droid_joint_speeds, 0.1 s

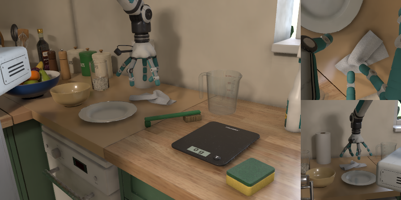R joints 36 54 76 0 50 6, 579 -373 108, -1 1 -100, 75 -66 -1, 64, tips 0 -68 147, 112 -36 129, 15 21 147, -15 21 147, -99 -32 139. Torso joints 863. Camera -507 -408 390, 95 1 -32, -1 -100 -5

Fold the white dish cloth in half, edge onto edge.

[-0.10, 0.78, -1.24, 0.01, 0.60, 0.22, 0.59, 0.000, 0.000, 0.000, 0.000, 0.000, 0.000, 0.000, 0.000, 0.000, 0.000, 0.000, 0.000, -0.033, -0.016, -0.027, 0.000]
